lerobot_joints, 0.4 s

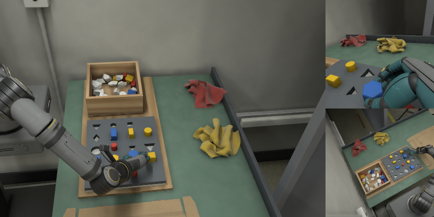R joints 65 60 26 82 41 61 -62, 474 -177 66, -8 77 -63, 100 8 -2, 29, tips 13 18 104, 17 59 105, 3 59 105. Torso joints 505. Base. Camera 421 -851 897, 15 72 -67, 99 -16 5
{"j1.pos": 65.0, "j2.pos": 59.9, "j3.pos": 26.4, "j4.pos": 81.8, "j5.pos": 41.3, "j6.pos": 61.3, "j7.pos": -61.8, "grip.pos": 36, "thumb_x.pos": 12.7, "thumb_y.pos": 17.6, "thumb_z.pos": 104.5, "index_x.pos": 17.3, "index_y.pos": 58.9, "index_z.pos": 105.4, "middle_x.pos": 3.4, "middle_y.pos": 58.9, "middle_z.pos": 104.8, "t1.pos": 505.3, "forward.pos": 0.0, "left.pos": 0.0, "turn_left.pos": 0.0}

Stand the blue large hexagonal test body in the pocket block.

{"j1.pos": 64.6, "j2.pos": 61.3, "j3.pos": 26.1, "j4.pos": 81.3, "j5.pos": 41.1, "j6.pos": 60.5, "j7.pos": -62.6, "grip.pos": 18, "thumb_x.pos": 13.7, "thumb_y.pos": 27.8, "thumb_z.pos": 102.5, "index_x.pos": 17.8, "index_y.pos": 51.2, "index_z.pos": 104.4, "middle_x.pos": 3.5, "middle_y.pos": 56.1, "middle_z.pos": 104.2, "t1.pos": 505.3, "forward.pos": 0.0, "left.pos": 0.0, "turn_left.pos": 0.0}
